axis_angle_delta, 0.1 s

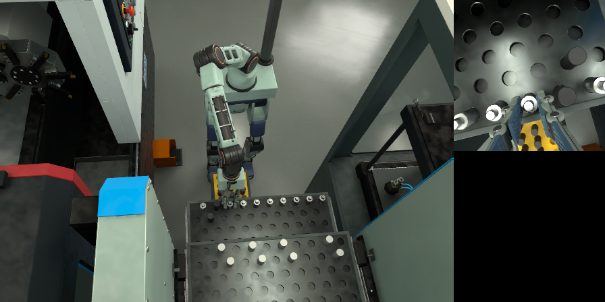R 644 -140 312, 26 -1 -97, -5 -100 0, 24. Base. Camera 1144 -276 1723, -46 10 -88, 13 99 4

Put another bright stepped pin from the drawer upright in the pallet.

position: 0.0 0.0 0.8; rotation: 0.02 -1.00 0.09 0.1; gripper: 1.4
base: 0.0 0.0 0.0
